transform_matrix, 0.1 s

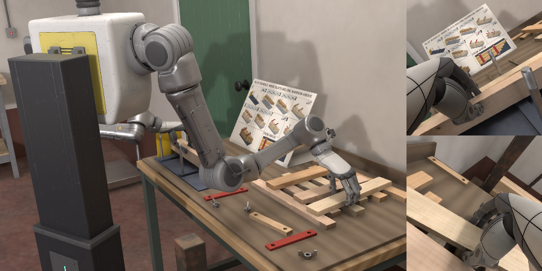R 442 -585 48, 9 -4 -99, -43 -90 0, 54, tips 13 16 134, 25 86 135, 7 86 136, -11 86 131. L 528 59 91, 24 -29 -93, -80 49 -36, 12, tips 16 -37 133, 25 -66 136, 6 -65 136, -11 -65 131. Base. Camera -906 -996 716, 79 54 -31, 54 -84 -8
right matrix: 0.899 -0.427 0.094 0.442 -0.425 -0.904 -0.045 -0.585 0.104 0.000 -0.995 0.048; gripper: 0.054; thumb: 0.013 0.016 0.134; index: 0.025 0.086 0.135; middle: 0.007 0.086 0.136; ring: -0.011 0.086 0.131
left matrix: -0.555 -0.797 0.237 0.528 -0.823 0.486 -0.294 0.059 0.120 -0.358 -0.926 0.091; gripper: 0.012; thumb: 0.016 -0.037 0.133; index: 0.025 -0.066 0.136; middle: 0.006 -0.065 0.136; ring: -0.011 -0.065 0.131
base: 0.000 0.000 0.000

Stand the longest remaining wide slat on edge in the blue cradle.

right matrix: 0.899 -0.427 0.093 0.442 -0.425 -0.904 -0.045 -0.585 0.104 0.001 -0.995 0.048; gripper: 0.053; thumb: 0.013 0.017 0.134; index: 0.024 0.085 0.135; middle: 0.007 0.084 0.135; ring: -0.011 0.084 0.131
left matrix: -0.554 -0.795 0.248 0.532 -0.824 0.481 -0.298 0.059 0.118 -0.369 -0.922 0.090; gripper: 0.000; thumb: 0.019 -0.061 0.124; index: 0.023 -0.050 0.130; middle: 0.006 -0.058 0.133; ring: -0.011 -0.059 0.129
